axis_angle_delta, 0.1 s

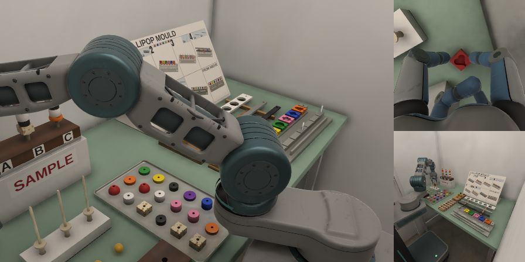R 596 396 914, 0 0 -100, 94 33 0, 55, tips 0 -37 158, 38 0 158, 0 37 158, 23 0 99. Base. Camera 5 511 1434, 50 -69 -52, -79 -61 4

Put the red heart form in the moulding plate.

position: 0.0 0.0 -0.2; rotation: 0.78 -0.62 -0.02 0.1; index: 0.0 0.0 0.0; middle: 0.0 0.0 0.0; ring: 0.0 0.0 0.0
base: 0.0 0.0 0.0
